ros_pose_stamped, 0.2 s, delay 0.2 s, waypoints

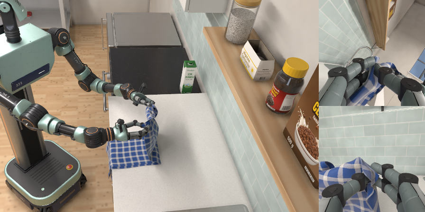R 805 89 1165, 57 82 0, 82 -57 0, 0, tips 0 -7 146, 12 6 148, -12 5 147. L 714 241 1141, 89 -32 34, -46 -69 55, 0, tips 0 7 146, 12 -3 148, -12 -4 146. Camera 1348 -702 2194, -38 62 -68, 80 59 9
right_pose: {position: {x: 0.8053, y: 0.0894, z: 1.1649}, orientation: {x: -0.627, y: -0.330, z: -0.625, w: 0.328}}
right_gripper: {position: 0.0000}
right_thumb: {thumb_x: 0.0000, thumb_y: -0.0074, thumb_z: 0.1459}
right_index: {index_x: 0.0115, index_y: 0.0060, index_z: 0.1476}
right_middle: {middle_x: -0.0115, middle_y: 0.0051, middle_z: 0.1472}
left_pose: {position: {x: 0.7143, y: 0.2409, z: 1.1409}, orientation: {x: 0.568, y: 0.082, z: 0.724, w: 0.383}}
left_gripper: {position: 0.0000}
left_thumb: {thumb_x: 0.0000, thumb_y: 0.0075, thumb_z: 0.1457}
left_index: {index_x: 0.0115, index_y: -0.0032, index_z: 0.1475}
left_middle: {middle_x: -0.0115, middle_y: -0.0038, middle_z: 0.1458}

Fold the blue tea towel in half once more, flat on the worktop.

right_pose: {position: {x: 0.8000, y: 0.0816, z: 1.1594}, orientation: {x: -0.623, y: -0.338, z: -0.620, w: 0.336}}
right_thumb: {thumb_x: 0.0000, thumb_y: 0.0110, thumb_z: 0.1363}
right_index: {index_x: 0.0115, index_y: -0.0098, index_z: 0.1401}
right_middle: {middle_x: -0.0115, middle_y: -0.0099, middle_z: 0.1401}
left_pose: {position: {x: 0.7026, y: 0.2312, z: 1.1352}, orientation: {x: 0.569, y: 0.073, z: 0.720, w: 0.392}}
left_thumb: {thumb_x: 0.0000, thumb_y: -0.0106, thumb_z: 0.1364}
left_index: {index_x: 0.0115, index_y: 0.0123, index_z: 0.1397}
left_middle: {middle_x: -0.0115, middle_y: 0.0077, middle_z: 0.1399}
